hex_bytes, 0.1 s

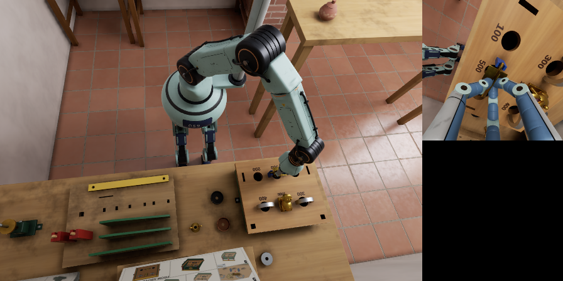R 362 918 310, 0 100 3, 11 3 -99, 0, tips 0 -9 147, 6 4 147, -6 5 146. Base. Camera 1870, 6 90 43, 100 -7 0

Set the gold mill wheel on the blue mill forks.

805800826800800800FF780D8157FC8008008007F27FD80D800800800
